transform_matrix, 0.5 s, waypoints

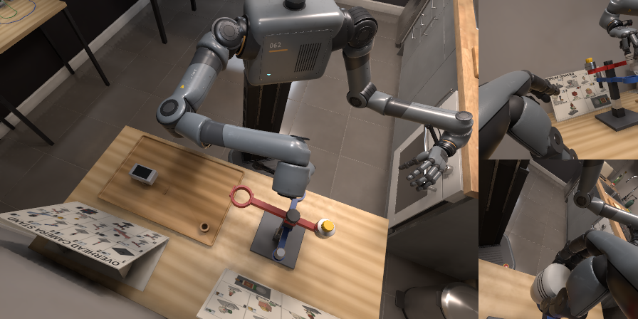R 486 -74 282, -2 -2 -100, -67 74 0, 46, tips 17 14 124, 26 77 125, 6 77 125, -14 43 56. L 494 353 208, 15 -73 -67, -68 41 -60, 96, tips 17 13 122, 29 -106 123, 6 -107 125, -18 -107 121. Base. Camera 795 -291 976, -50 9 -86, 16 99 1
right matrix: -0.740 -0.673 -0.023 0.486 -0.672 0.740 -0.018 -0.074 0.029 0.002 -1.000 0.282; gripper: 0.046; thumb: 0.017 0.014 0.124; index: 0.026 0.077 0.125; middle: 0.006 0.077 0.125; ring: -0.014 0.043 0.056
left matrix: -0.717 -0.681 0.147 0.494 -0.543 0.414 -0.730 0.353 0.437 -0.604 -0.667 0.208; gripper: 0.096; thumb: 0.017 0.013 0.122; index: 0.029 -0.106 0.123; middle: 0.006 -0.107 0.125; ring: -0.018 -0.107 0.121
base: 0.000 0.000 0.000

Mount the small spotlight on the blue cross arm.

right matrix: -0.723 -0.691 -0.020 0.505 -0.691 0.723 -0.015 -0.041 0.025 0.003 -1.000 0.272; gripper: 0.031; thumb: 0.021 0.044 0.117; index: 0.025 0.062 0.122; middle: 0.006 0.061 0.120; ring: -0.013 0.043 0.056
left matrix: -0.718 -0.681 0.147 0.494 -0.542 0.414 -0.731 0.353 0.437 -0.605 -0.666 0.208
